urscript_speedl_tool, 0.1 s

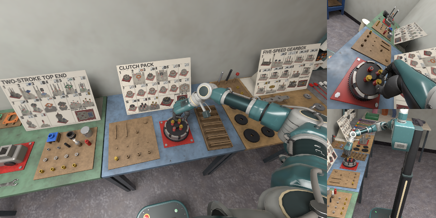R 85 626 401, 1 100 1, -100 1 -2, 9, tips 15 30 124, 15 65 126, 7 43 74, -10 40 66, -21 39 59. Base. Head -11 53. Camera 1528, 0 80 60, 100 0 0

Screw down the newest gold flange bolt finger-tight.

speedl(in_tool([-0.001, 0.004, 0.002, -0.02, 0.01, -2.01]), a=5)
rq_move(230)
set_thumb([0.000, 0.000, 0.000])
set_index([0.000, 0.000, 0.000])
set_middle([0.000, 0.000, 0.000])
set_ring([0.000, 0.000, 0.000])
set_little([0.000, 0.000, 0.000])
set_base([0.000, 0.000, 0.00])
set_head([0.00, 0.00])
